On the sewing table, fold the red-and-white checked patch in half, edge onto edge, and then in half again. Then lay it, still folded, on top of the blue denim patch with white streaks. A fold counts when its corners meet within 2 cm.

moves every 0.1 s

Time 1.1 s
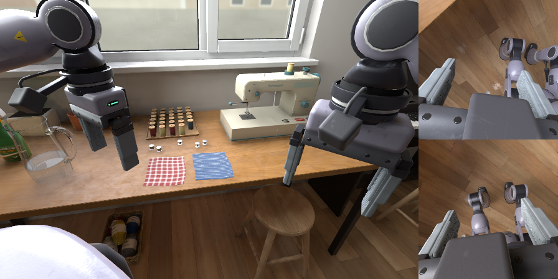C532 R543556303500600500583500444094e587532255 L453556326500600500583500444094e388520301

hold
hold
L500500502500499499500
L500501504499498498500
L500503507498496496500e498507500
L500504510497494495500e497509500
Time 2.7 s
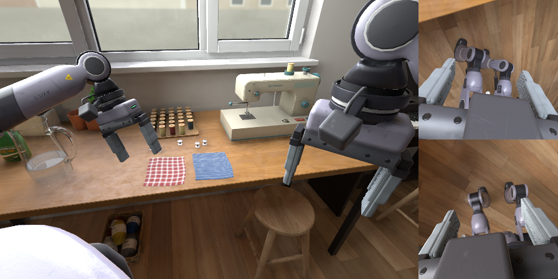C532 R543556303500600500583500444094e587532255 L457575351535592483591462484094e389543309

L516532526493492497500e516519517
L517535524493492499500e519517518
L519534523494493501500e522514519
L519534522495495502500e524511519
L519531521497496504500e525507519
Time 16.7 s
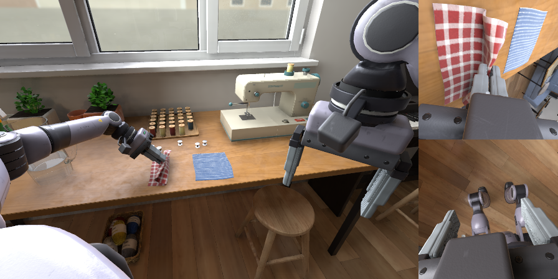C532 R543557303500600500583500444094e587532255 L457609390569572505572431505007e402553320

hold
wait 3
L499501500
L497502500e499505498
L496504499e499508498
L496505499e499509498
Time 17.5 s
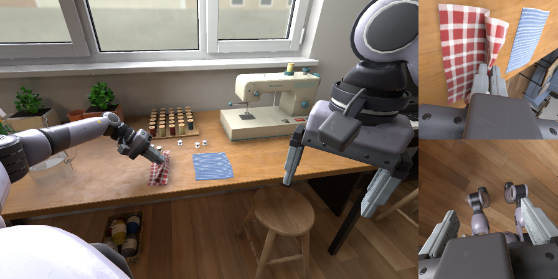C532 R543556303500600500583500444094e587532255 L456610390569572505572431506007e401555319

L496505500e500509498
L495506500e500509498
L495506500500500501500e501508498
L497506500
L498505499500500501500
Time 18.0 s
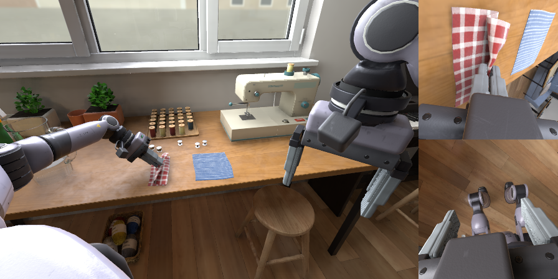C532 R543557303500600500583500444094e587532255 L454613390569573505572431506007e402559318

L498504500500500501500
L498502500
hold
L500501500
hold
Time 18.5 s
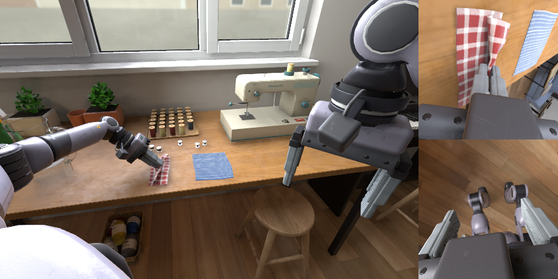C532 R543557303500600500583500444094e587532255 L454614390568573505573432506007e402559318

hold
hold
hold
L500500500500500500523
L500499500
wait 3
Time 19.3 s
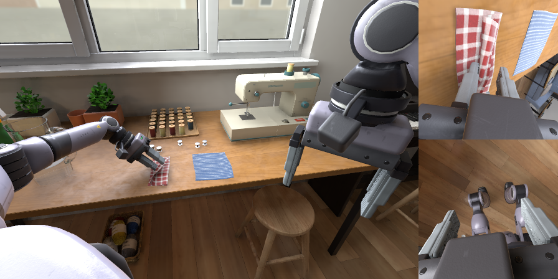C532 R543557303500600500583500444094e587532255 L454614390568573505573432506030e402559318

L500499500
L499498500
L499498500
L499498500
L498497500
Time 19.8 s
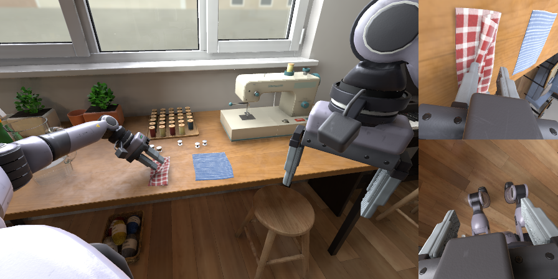C532 R543557303500600500583500444094e587532255 L453613390568573505573432506030e401559318

L497496500
L495495500500500501500
L494494499500500502500
L493492499500500503500
L493491500500500503500
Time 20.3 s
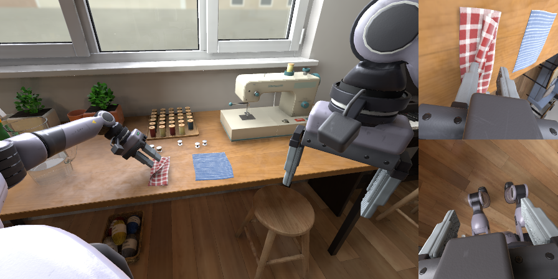C532 R543557303500600500583500444094e587532255 L451610390566575505575434506030e400557317

L494490500500500502500
L495491500500500502500
L497493500
L499496500
L500498500
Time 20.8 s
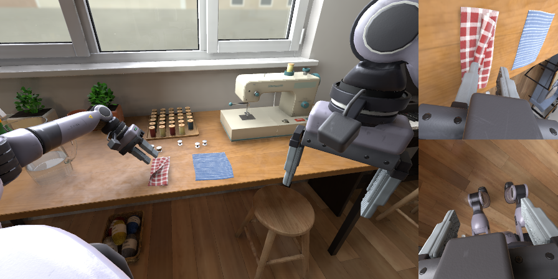C532 R543557303500600500583500444094e587532255 L448606390564577505577436506030e399555317

hold
hold
L500500500500500500510
L500500500499497501500
L500500500497494502500
L501500500496492503500
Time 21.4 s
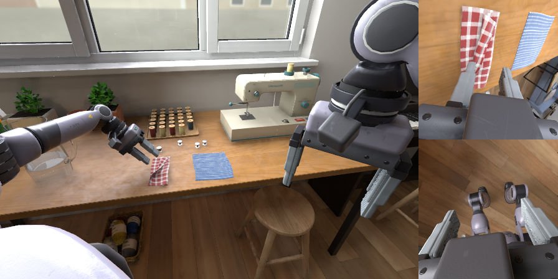C532 R543557303500600500583500444094e587532255 L448606390563578506577437510040e398554317

L501500501497491503500
L502500501496490503500
L502500501496489504500
L503499502496488504500
L503499502495487504500
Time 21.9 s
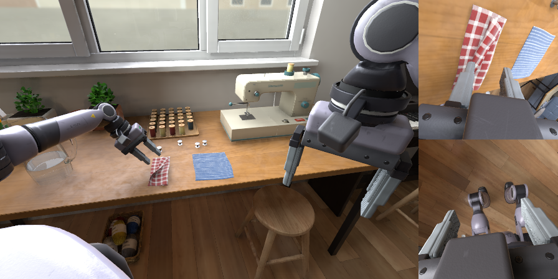C532 R543557303500600500583500444094e587532255 L449606390556582512577444529040e397552316

L504500502494487504500
L505500502495486505500
L505500503495485505500
L504499503494484505500
L505500503494484505500
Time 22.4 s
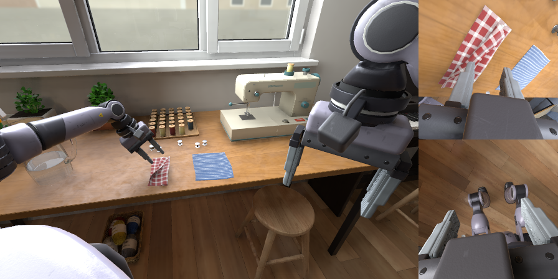C532 R543557303500600500583500444094e587532255 L452606392545588516571454554040e398552317

L505501503494484506500
L505502503493484506500
L506502504493484505500
L505502504494484505500
L505502503494483506500
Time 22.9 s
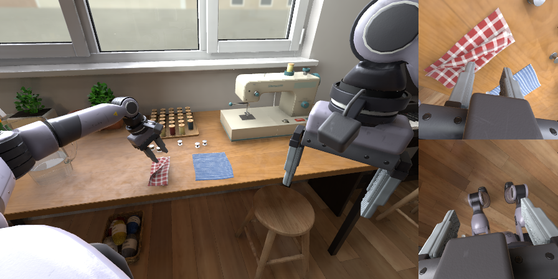C532 R543557303500600500583500444094e587532255 L454606394531594517555468577040e403554321

L505503503494483506500
L504504503494484506500
L504504503494484505500
L504505503494485505500
L504506503494485505500
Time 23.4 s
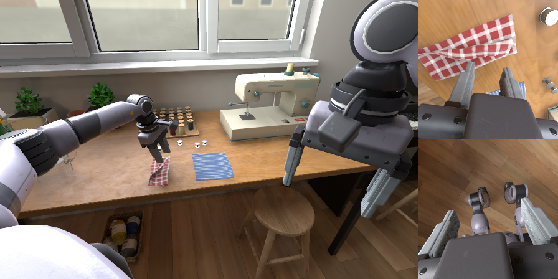C532 R543557303500600500583500444094e587532255 L457608395517598513532483593040e411555326

L503506503495486505500
L502506502495487505500
L502506501495487505500
L502507501496488504500
L501507501496489504500
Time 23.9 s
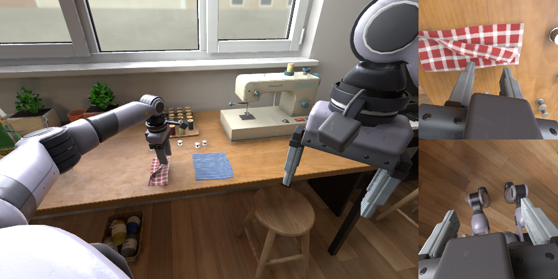C532 R543557303500600500583500444094e587532255 L458612396506600506509493599040e420556329

L501507501496490503500
L501506501496491503500
L501506500497492503500
L501505500498494502500
L500504500499497501500
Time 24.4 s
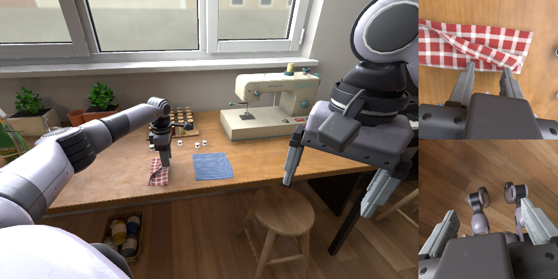C532 R543557303500600500583500444094e587532255 L458615396500600500494500600040e427557331

L500504501
hold
L499502500
hold
hold
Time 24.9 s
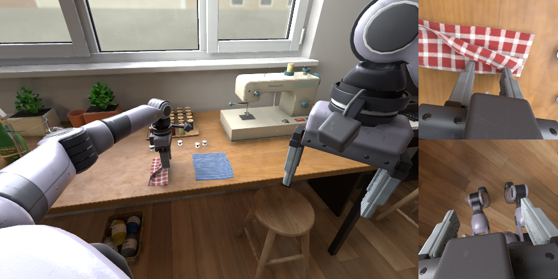C532 R543557303500600500583500444094e587532255 L458616397500600500493500600040e427558332

hold
L500501500
L500502500
L499503500
L497503500
L495502500
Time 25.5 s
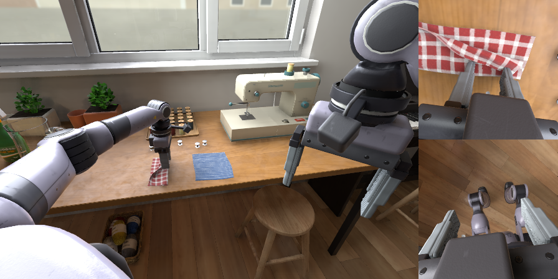C532 R543557303500600500583500444094e587532255 L457617396500600500493500600040e427558331

L495502500
L495501500
L495501499
L495501499
L494501500
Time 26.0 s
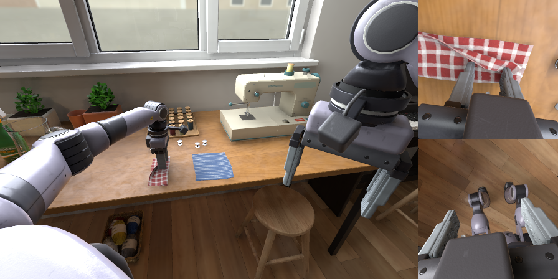C532 R543557303500600500583500444094e587532255 L455618396500600500493500600040e425558331

L494500500
L494500500
L494500499
L494500500
L494500500
